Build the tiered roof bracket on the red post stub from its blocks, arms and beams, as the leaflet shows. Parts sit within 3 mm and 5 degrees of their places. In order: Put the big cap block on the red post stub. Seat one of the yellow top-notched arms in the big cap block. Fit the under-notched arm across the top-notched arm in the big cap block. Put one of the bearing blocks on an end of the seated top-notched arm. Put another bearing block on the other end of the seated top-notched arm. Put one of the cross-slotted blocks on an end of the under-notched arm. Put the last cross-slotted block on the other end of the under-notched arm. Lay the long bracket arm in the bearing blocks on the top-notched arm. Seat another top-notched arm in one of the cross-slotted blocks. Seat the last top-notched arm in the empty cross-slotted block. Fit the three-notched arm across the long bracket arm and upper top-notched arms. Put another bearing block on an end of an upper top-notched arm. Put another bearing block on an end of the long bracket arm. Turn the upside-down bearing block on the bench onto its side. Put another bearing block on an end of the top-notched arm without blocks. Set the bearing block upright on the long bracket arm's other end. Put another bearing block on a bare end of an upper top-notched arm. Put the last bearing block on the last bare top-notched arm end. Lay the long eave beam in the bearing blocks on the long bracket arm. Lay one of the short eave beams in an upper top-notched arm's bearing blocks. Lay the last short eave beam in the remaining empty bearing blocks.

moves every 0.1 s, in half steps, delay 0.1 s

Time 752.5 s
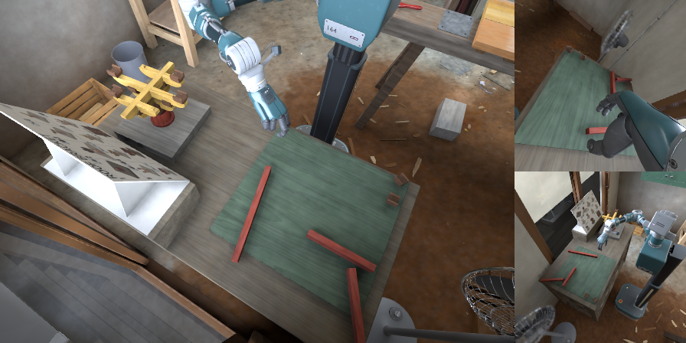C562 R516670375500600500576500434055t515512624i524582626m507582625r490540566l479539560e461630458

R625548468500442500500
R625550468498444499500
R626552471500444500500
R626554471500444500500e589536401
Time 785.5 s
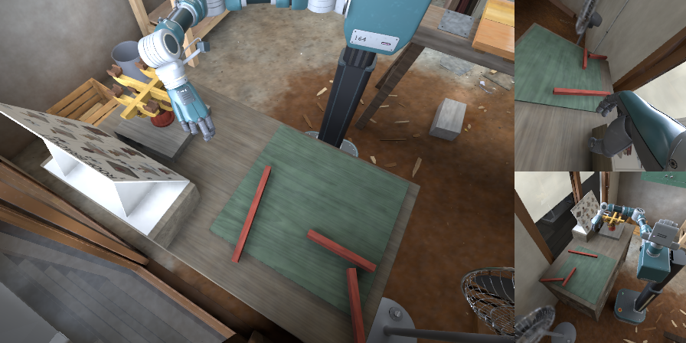C562 R464658361500600500562500421049t514515624i524579625m506579625r490541567l479539560e471618456

R592568415500458500500e528538363
R591570417500458500500e540540359
R593568418497458501500e553542360
R599570420497458501500
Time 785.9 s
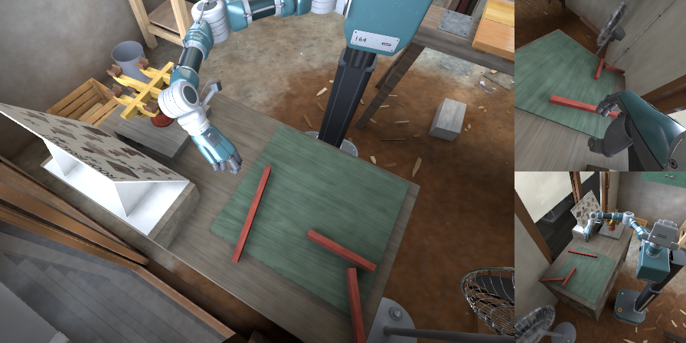C562 R479674342500600501582500442049t514515624i524579625m506579625r490541567l479539560e477625432

R601566425497456501500
R597558441497458501500
R591544457495462502500
R577534482493470502500
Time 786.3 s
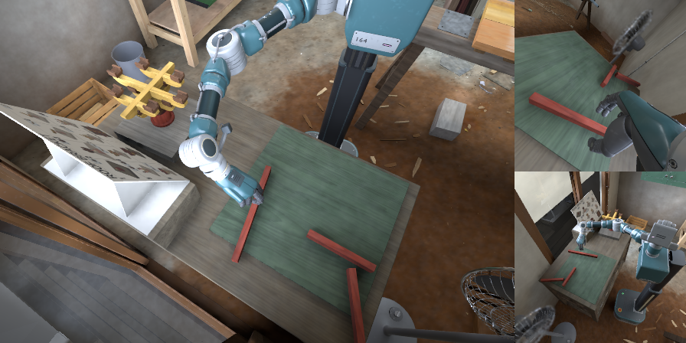C562 R491690325501600502592500461049t514515624i524579625m506579625r490541567l479539560e490631412

R570524503
R572502512
hold
R599466503
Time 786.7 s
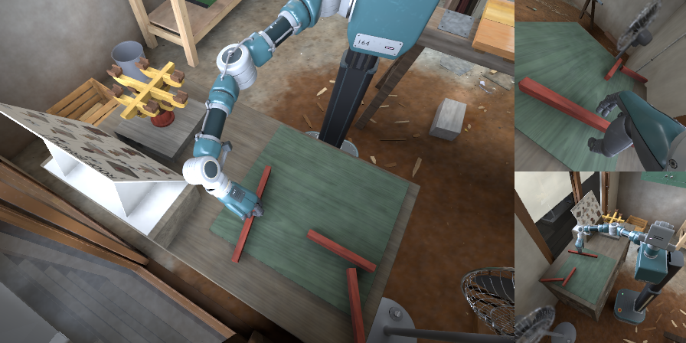C562 R488699324500600503592501460049t514515624i524579625m506579625r490541567l479539560e490634412

R608466496492468499500
hold
R599474493
R589478495
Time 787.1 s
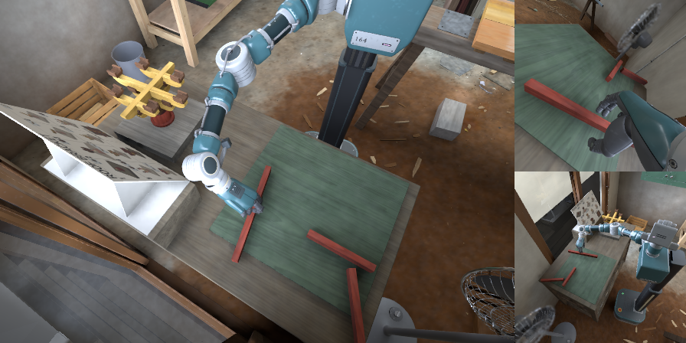C562 R490697324501600502593500463049t514515624i524579625m506579625r490541567l479539560e493634409

hold
hold
R579494506489472500500t501503500i500497500m500497500
R595510504487464500500i500498500m500499500r500500499
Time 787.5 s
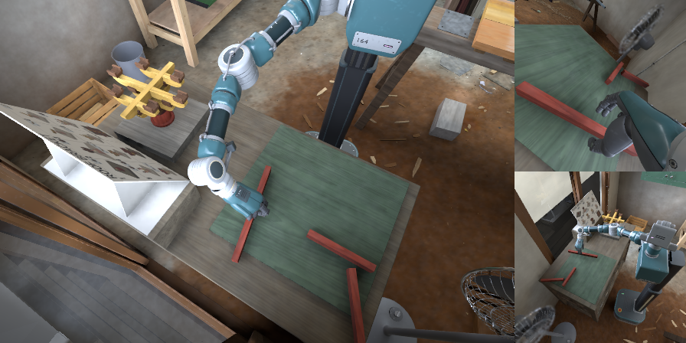C562 R492698322500600502593501463049t514515624i524579625m506579625r490541567l479539560e493635409

R604516503487464500500t501508499i500496499m500497499r500500498l500501498
R606508502490466498500t500501500i500499500m500499500r500499500l500501500
R605492499490468498500t500504500i500497500m500497500r500500499l500500499
R605476499t500498501i500500501m500499501r500500501l500499501
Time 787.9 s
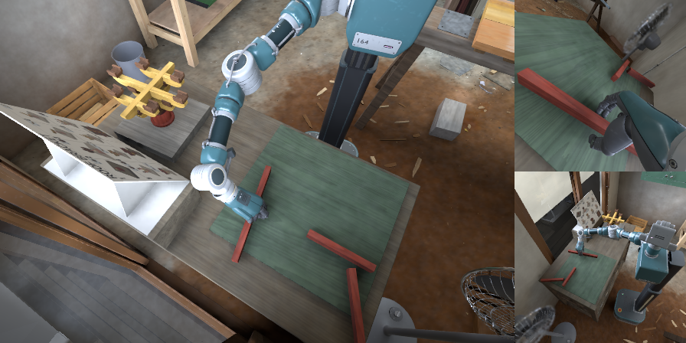C562 R493707323500600501595500468041t515520624i524576625m506576625r490540566l479540559e497639406

hold
Ri500501500l500500501
R597464503490472498500
R603462500490470498500
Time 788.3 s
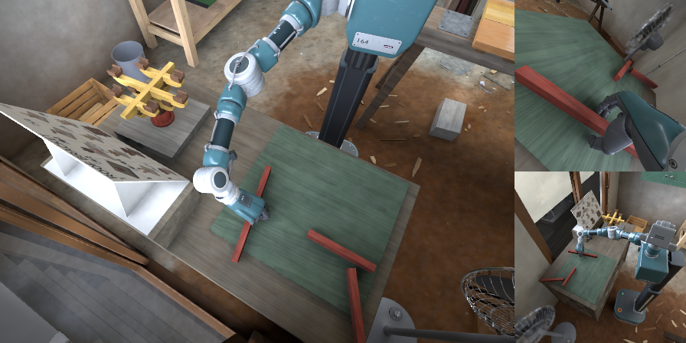C562 R494708322500600500595501469042t515518625i524575626m506575626r490540566l479539560e496639407

R609462500488470498500
R609464500488470498500
R600466501
hold
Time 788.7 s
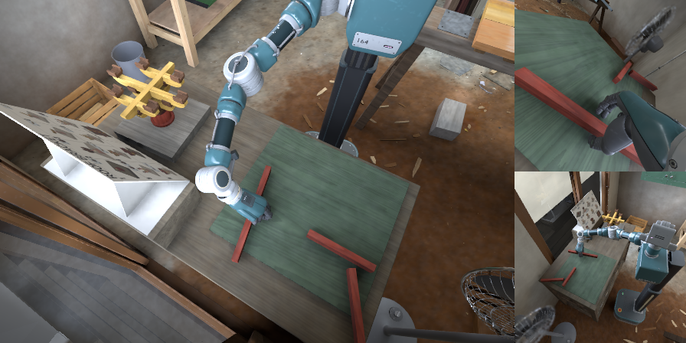C562 R496707322500600499596500471042t515518625i524576625m506575626r490540566l478539560e496639407

R596466502
hold
R593466503
Rt500504500i500497500m500497500
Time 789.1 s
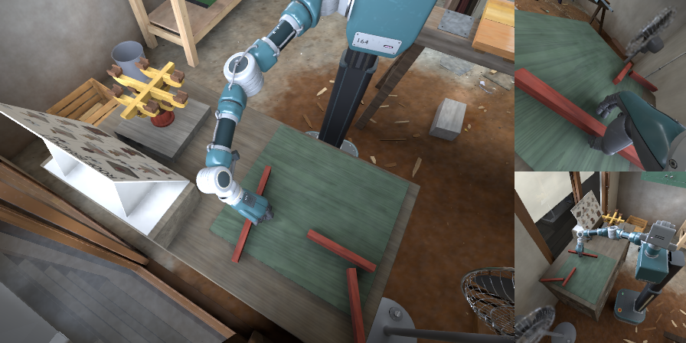C562 R496707322500600499596500471042t515518625i524576625m506575626r490540566l478539560e496639407

R593466503t500510500i500491500m500491500
R593466503490472498500t500513500i500488500m500487500
Rt500500499i500487500m500487500
Rt500501499i500500499m500500499
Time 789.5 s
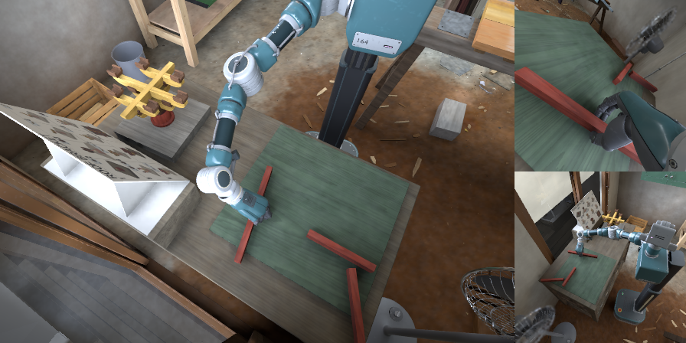C562 R496707322500600499596500471020t515528625i524564626m506563626r490540566l478539560e496639407

R594468501t500509498i499497499m500498498r500500498l500500499
R593468503t501518496i499495498m500495497r500500497l501500497
R593466503t501520495i499492498m499492497r500500497
Ri499492498r500500497l501501497
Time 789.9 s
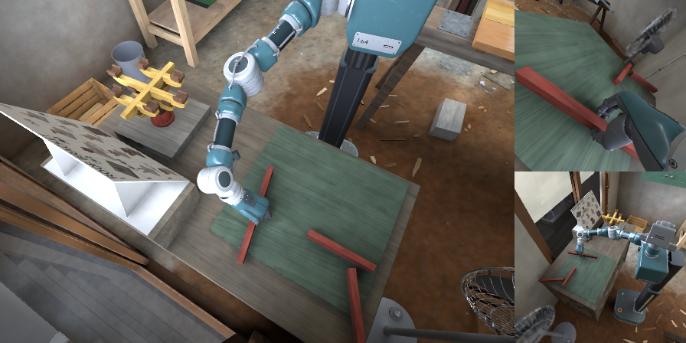C562 R497707322500600499596500472015t515532624i524563625m506562624r490540564l479539557e496639407

Rt501515496r500500497l501500497
R591464502492472499500m500493497r500500497l500500498
R590456504r500500497l500500498e548488447
R590446504r500500497l500500498e540484455
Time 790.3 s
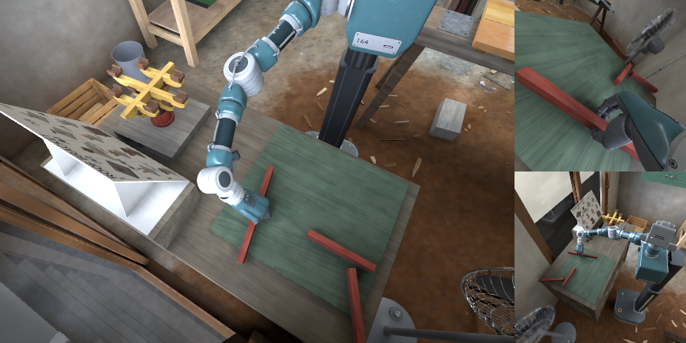C562 R497706322500600499596500472015t515532624i524562625m506563624r490540560l479539555e496638407

R586436505490476498500e533484457
R584430508t502515495r500501498l500501498
R577426516492480499500
R564426528494488500500
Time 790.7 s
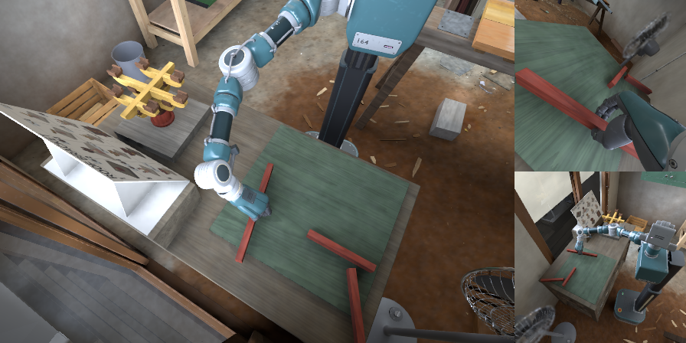C562 R496697322499600498595500470015t515532624i524563625m506563624r491541558l479540552e491634410

R541424550496500500500r499501499l500501499
R522424572498510499500
R507422588498518499500
R497420593498524499500r500501499e462478573
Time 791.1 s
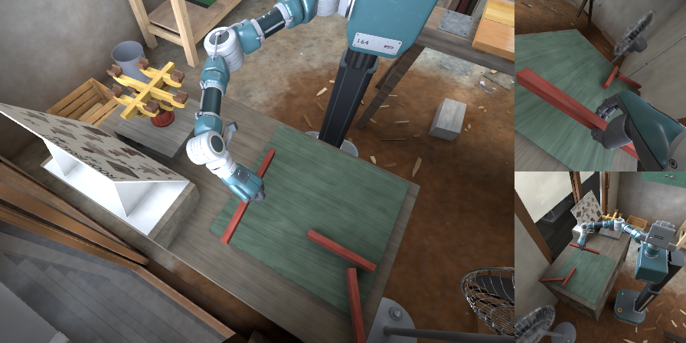C562 R490684334499600498588500453015t515532624i524563625m506563624r490542557l478541551e479629429

R488422594497526501500e468474578
R485426591500528500500e478480571
R478434586502532501500e485484569
R470438580502536501500e490482573
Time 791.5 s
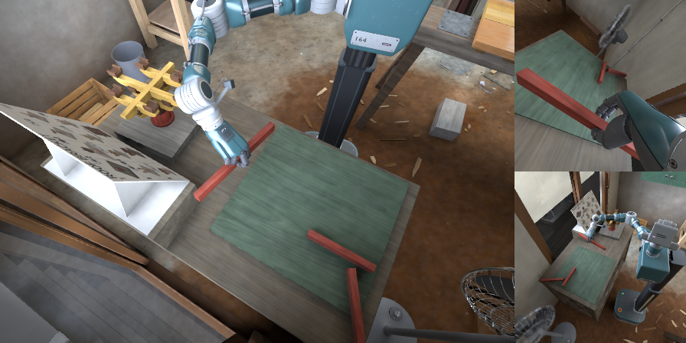C562 R479667357499600498571499429015t515532624i524563625m506563624r490542556l478541551e472621453

R458442578503538499500e494478573
R445444578503540499500
R438448579503540499500
R435452582503540499500
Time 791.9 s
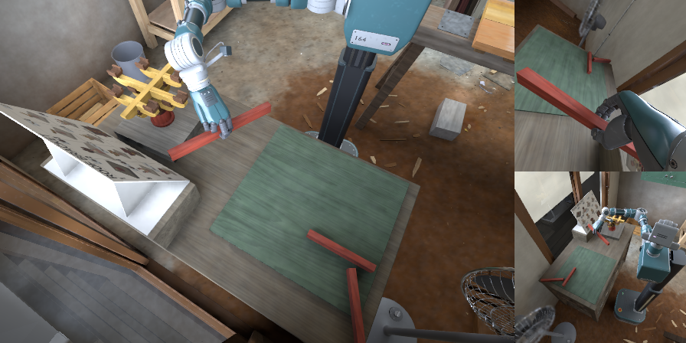C562 R468657371499600498550499413015t515532624i524563625m506562624r490542556l478541551e472616474

R431458581503540499500
R429462576502540501500
R428466565502540501500
R431470557502540501500
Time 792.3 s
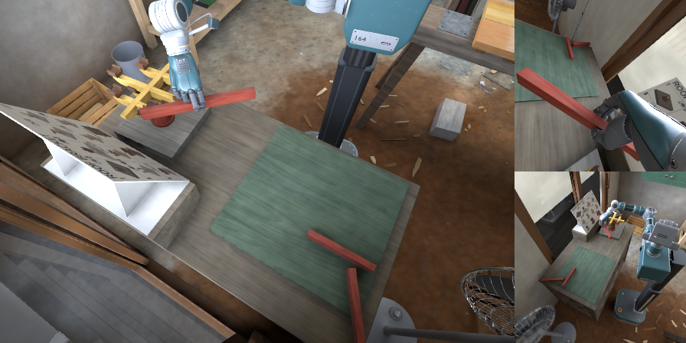C562 R451649388499600499521499402015t515532624i524563625m506562624r490542556l478541551e475613490

R429474552502538501500
R427480552503538499500
R425484551501538498500
R426486549500536500500
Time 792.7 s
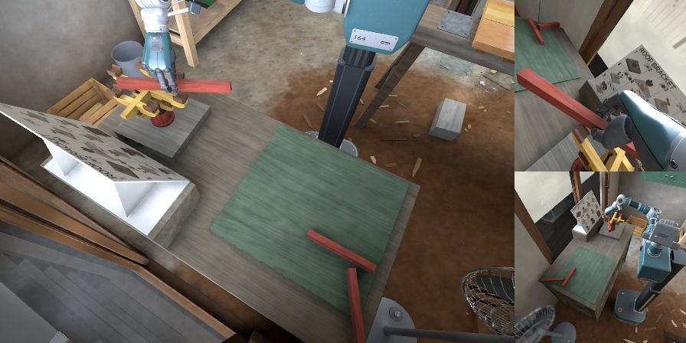C562 R432644400501600500490500401015t515532624i524563625m506562624r490542556l478541551e478611496

R429488546501534503500
R434490539501534503500
R451498528501528503500
R475504516501516503500
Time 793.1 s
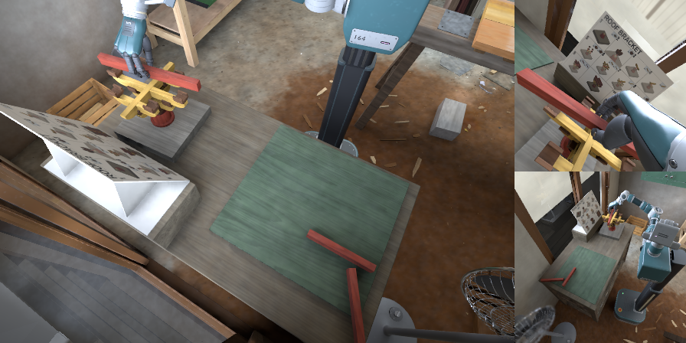C562 R413643411501600500462500408015t515532624i524563625m506562624r490542556l478541551e479611498

R500516500501506503500
R522530487
R533530480
R536516477
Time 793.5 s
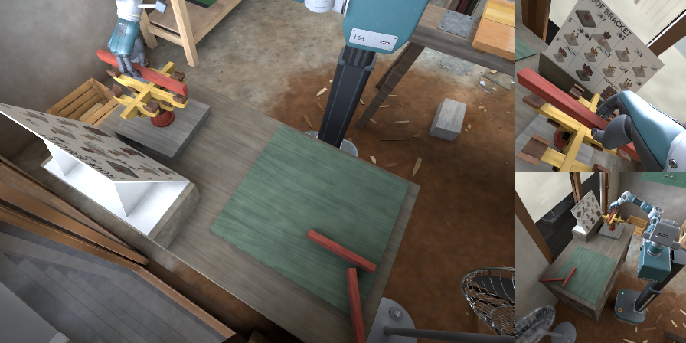C562 R408649414501600500455500411015t515532624i524563625m506562624r490542556l478541551e479610499

R536506477
hold
hold
hold
hold
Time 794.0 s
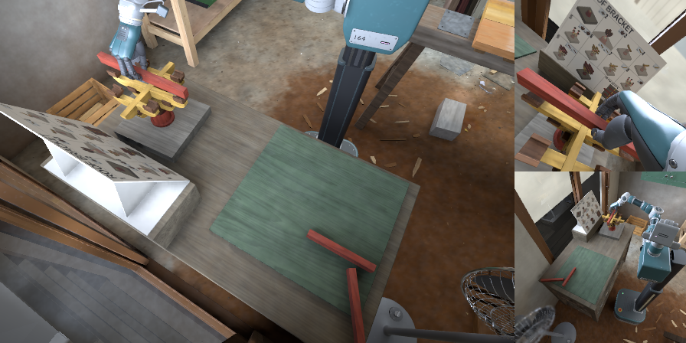C562 R408650414500600500455500411015t515532624i524563625m506562624r490542556l478541551e479610499

R538500478500484500500
R538502478498482499500
R538506478498484499500
R538506478
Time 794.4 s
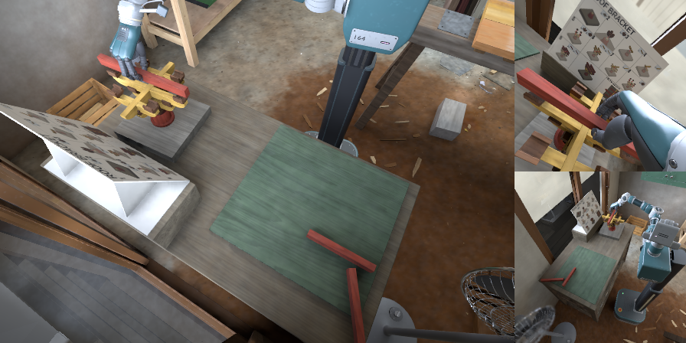C562 R408651414501600499458499409015t515532624i524563625m506562624r490542556l478541551e479610499

R538506478
R539506476
Rt500514495m500494498r500501500
hold
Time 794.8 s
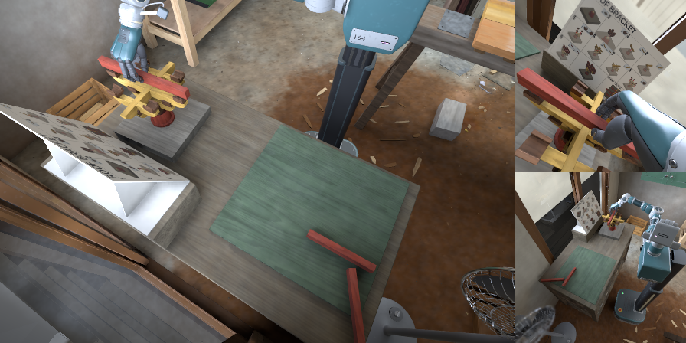C562 R408653414501600499458499409015t515532624i524563625m506563624r490543556l478541551e480610500

R541498477
hold
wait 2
R540496479500490500500
R540496479497492501500
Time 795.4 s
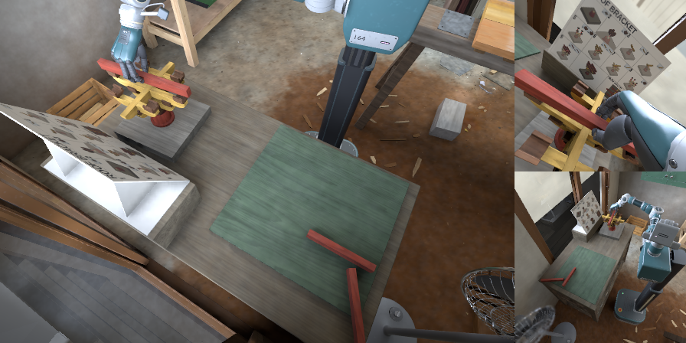C562 R408653414501600498458499409015t514532624i524562625m507563625r490543556l478541551e480610500

hold
Rt502514496i499492497m499493498
R538498478502490501500
hold
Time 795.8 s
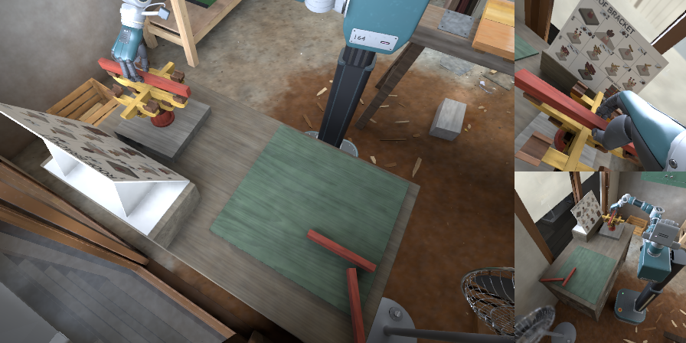C562 R408653414501600497457498410015t515532624i524562625m506563625r490543556l478541551e480610501

hold
R538498478499494502500
R537498480499496504500
hold
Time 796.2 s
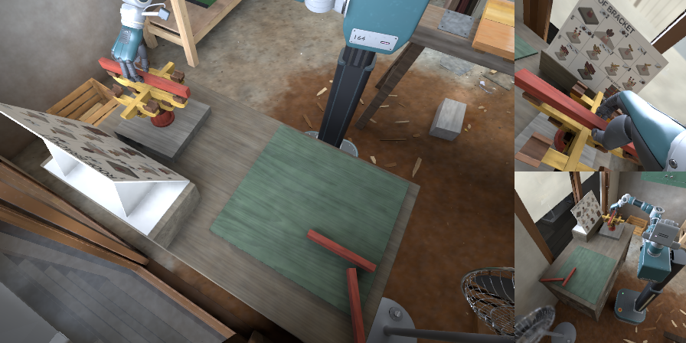C562 R408653414500600497455497411015t515532624i524562625m506562625r490543556l478541551e481610501

R536498479t502515495
hold
hold
hold
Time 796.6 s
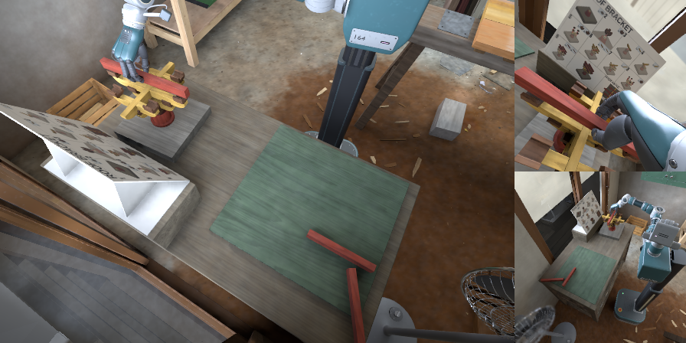C562 R408653414499600497454497411015t515532624i524562625m506562625r490543556l478541551e481610501

R537498480
hold
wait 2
R537498480505492504500
R537500480508490507500
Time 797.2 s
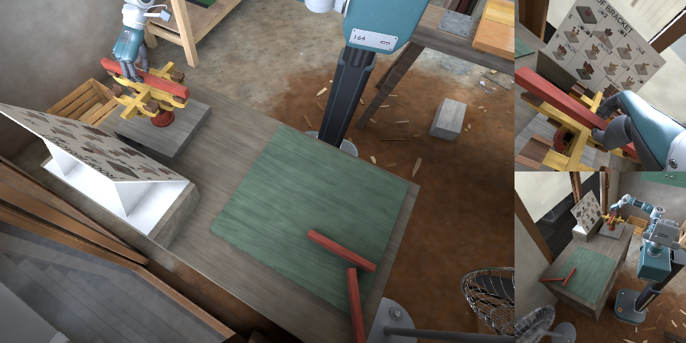C562 R408653414497600499454497411015t515532624i524562625m506562625r490543556l478541551e481610502

hold
R535504481
R535506481
R534506483
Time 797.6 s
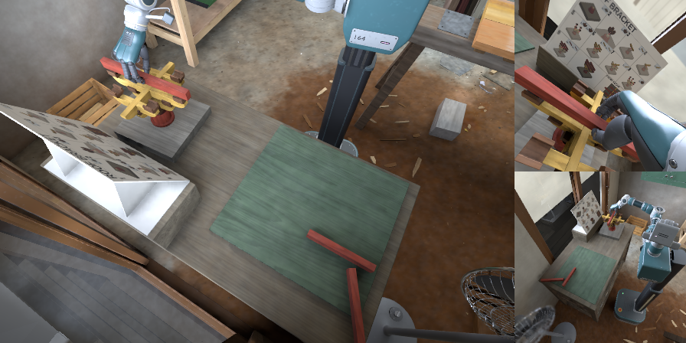C562 R409654414496600500454498411015t515532624i524562625m506562625r490543556l478541551e481609501

hold
R534500483
hold
hold
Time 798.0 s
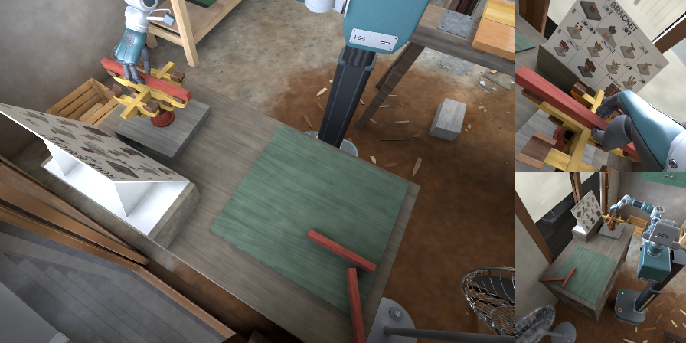C562 R409655414496600500454498411015t515532624i524562625m506562625r490543556l478541551e481609502

R533498480
hold
hold
hold
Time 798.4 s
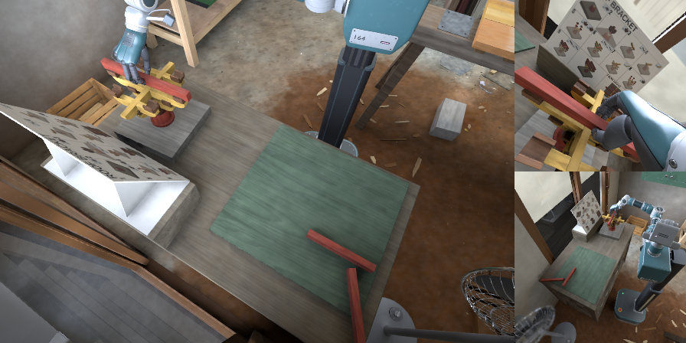C562 R409655414496600500454498411015t515532624i524562625m506562625r490543556l478541551e481609502

hold
R530502483t503515496m500493497
R528506483497492501500
hold
hold
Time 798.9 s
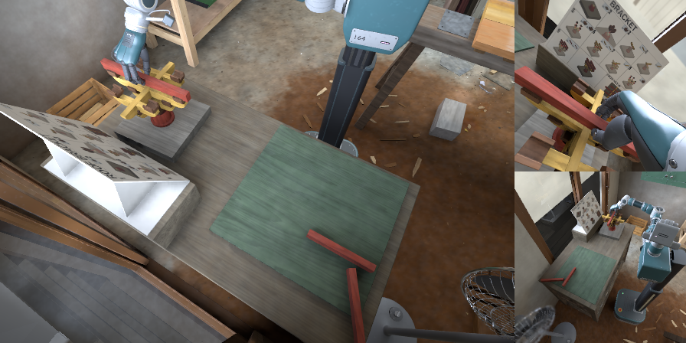C562 R408656414496600499454497411015t515532624i524562625m507562625r490543556l478541551e481609502

R534498483
hold
hold
hold
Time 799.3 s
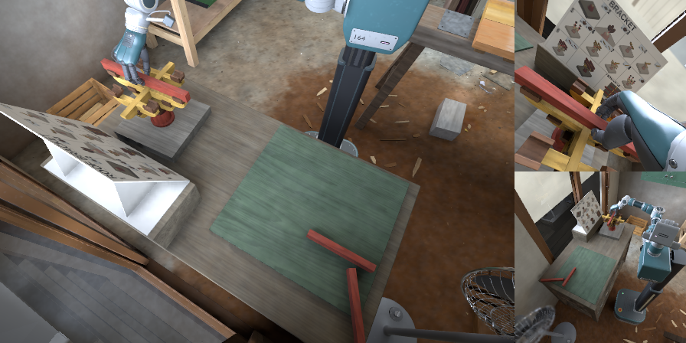C562 R408656414496600498454497411015t515532624i524562625m507562625r490543556l478541551e481609502

R535500481t502512496i499494498m499495497
R537502480t501504499i500498499m500498499
R537500480t500499500i500501500m500501500
Rt500499500i500501500m500501500
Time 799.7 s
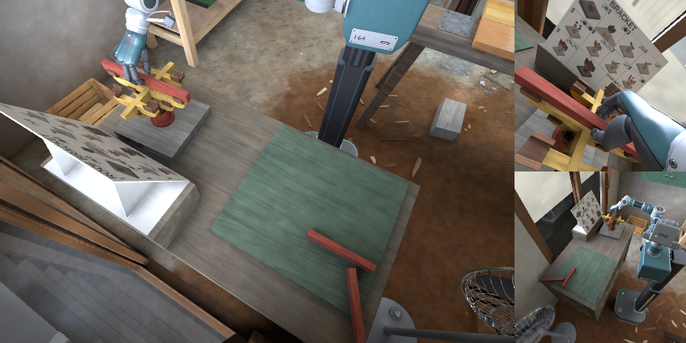C562 R408656414495600498454497411017t515531624i524563625m507563625r490543556l478541551e481609502

R535498481t500498500i500502500m500502500
R534492483t500498500i500502500m500502500
R534464483t500494500i500506500m500505500r500499501l500499501
R534436483502490501500t500489500i500511500m500510500r500500503l501498503
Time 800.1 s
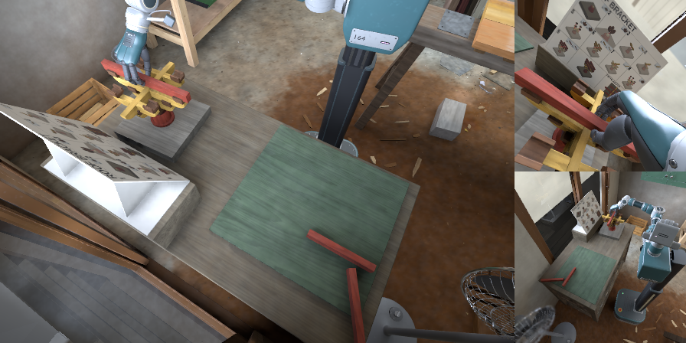C562 R408653414496600498454497411023t515528625i524566625m506566625r490543556l478541551e481609502

R536422477i500509500r500498506l501498505
R541422471r500499503
R563442453502494501500r500497504
R587466434502496501500m500501500r500498503l500500502
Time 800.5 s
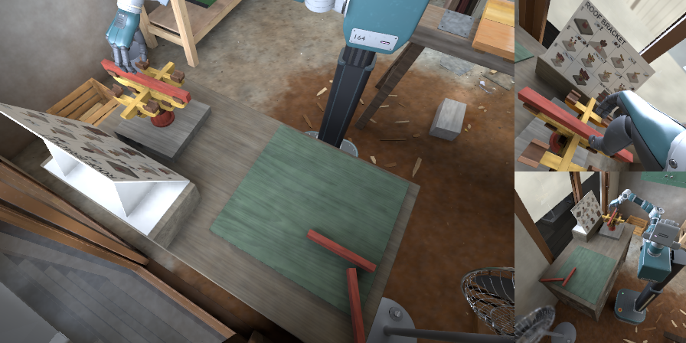C562 R414638410496600499454497411041t515518624i524575625m506575625r490540562l479539556e479610499

R605490420502496501500r500499503
R612506412500498500500r500500502l500500502
R614516413501498498500l500500502
R610522419501500498500r500501502
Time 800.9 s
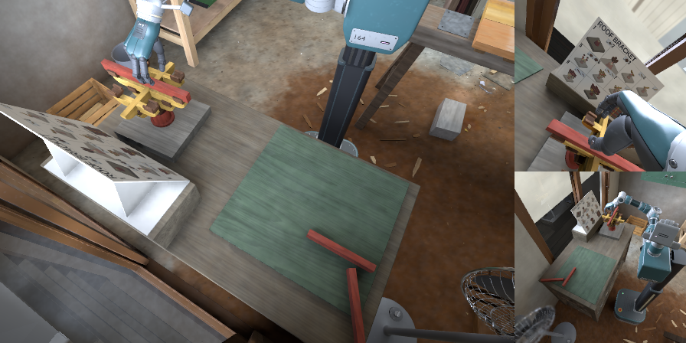C562 R435639392496600500453498412042t515518624i524575625m506575625r490540565l478539559e477611493

R607528421
R607532421
R607534421
R606534423501500498500
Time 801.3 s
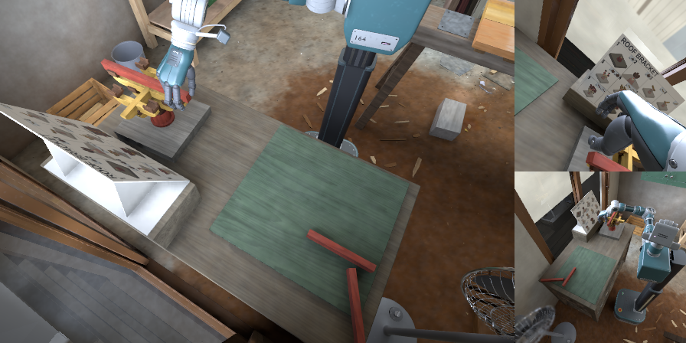C562 R453645377496600499453498412042t515518624i524575625m506575625r490540566l478539559e473615482

R607532421
R607532421501502498500e489510410
R607534421e495504411
R605532420501500498500
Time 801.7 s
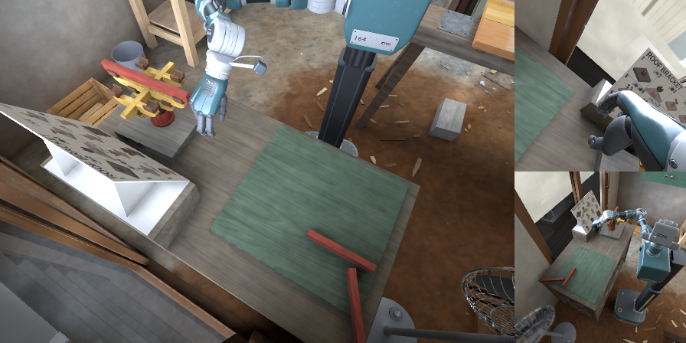C562 R475652360497600499451498413042t515518624i524575625m506575625r490540566l478539559e471617462

R605540420
R602542421501500498500
R604542424501502498500
R606540424e531530407
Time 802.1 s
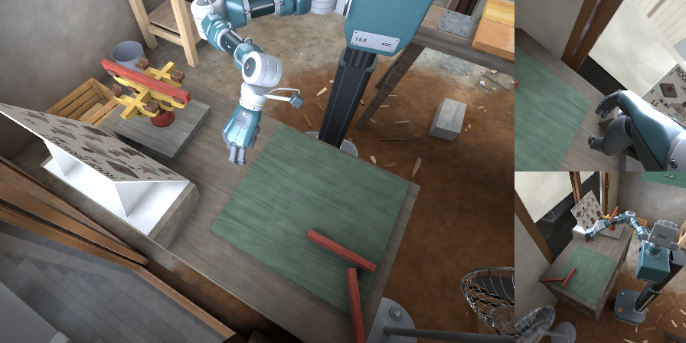C562 R496661343498600500451499413042t515518624i524575625m506575625r490540566l478539559e475622438

R604540424e535524413
R603538426
R601538425501500498500
R601542425501502498500
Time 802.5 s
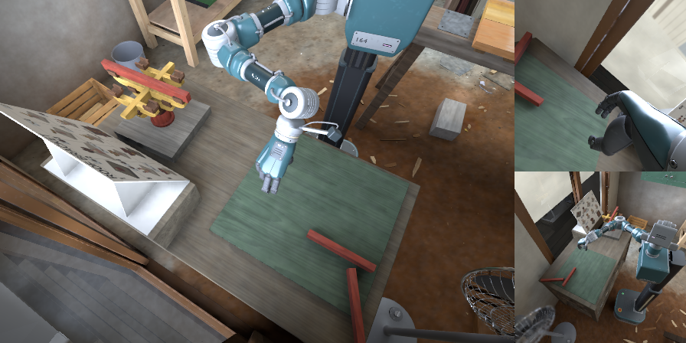C562 R519670324499600500450500413042t515518624i524575625m506575625r490540566l478539559e486627416

R602544427
R603544432e569528432
R603544432498500499500e576524435
R599544430e589526435
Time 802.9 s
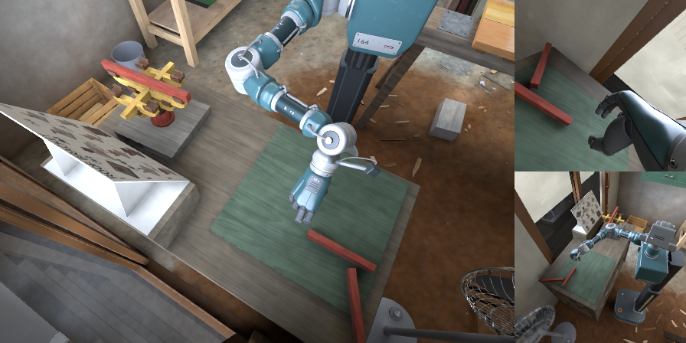C562 R538679309499600501450500414042t515518624i524575625m506575625r490540566l478539559e503631398

R596546432498502499500e597526441
R592546437
R575542447
R553538462499500497500
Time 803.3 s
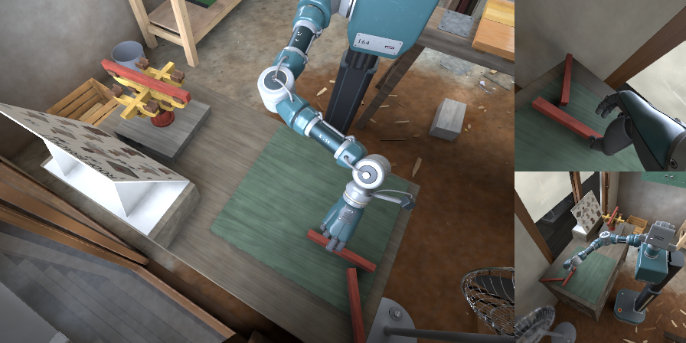C562 R557688294500600501449500414042t515518624i524575625m506575625r490540566l478539559e524635386

R526540482
R507540498
R500528506
hold
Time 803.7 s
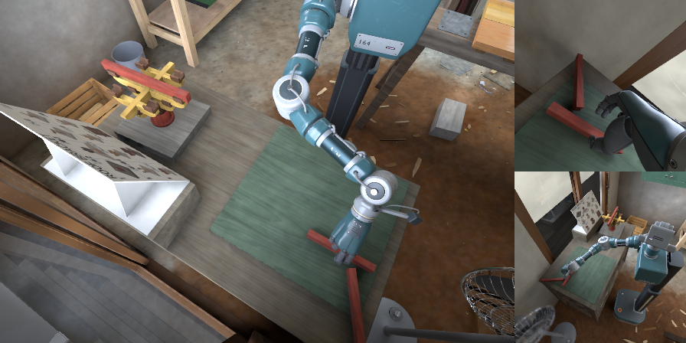C562 R559696291501600500449500414042t515518624i524575625m506575625r490540566l478539559e528639386

hold
hold
hold
hold
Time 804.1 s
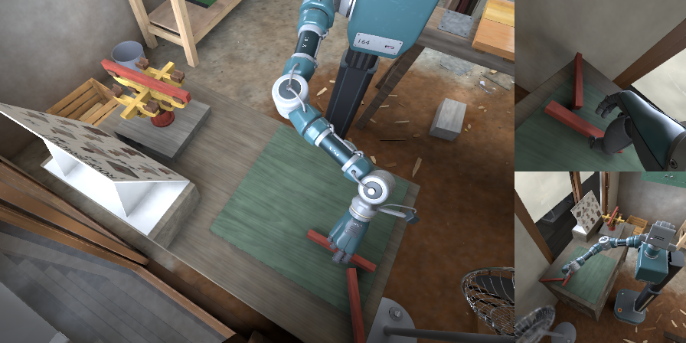C562 R559696291501600500449500414042t515518624i524575625m506575625r490540566l478539559e529639386

hold
R504500506
R503504508
R505522508501500503500
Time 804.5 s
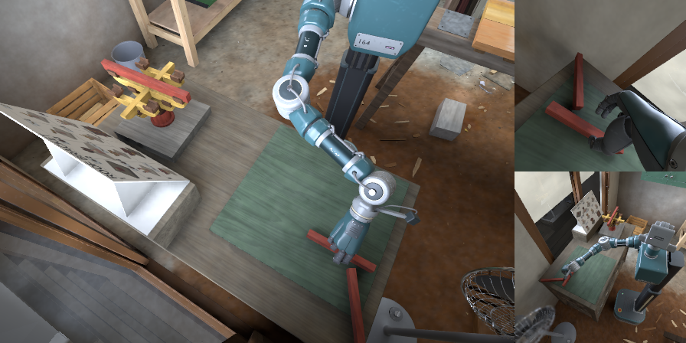C562 R559696291501600500449500414042t515518624i524575625m506575625r490540566l478539559e528639386

R509542510501498503500
R509552510
R506546507e522518500
R506530507
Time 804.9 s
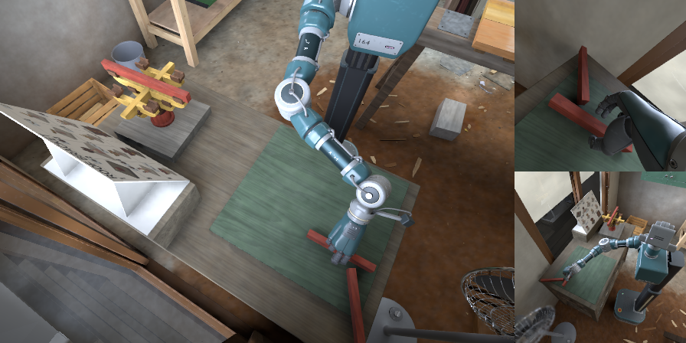C562 R560706292500600500449500414042t515518624i524575625m506575625r490540566l478539559e531643386

hold
hold
hold
Rt500506500i500496500m500495500
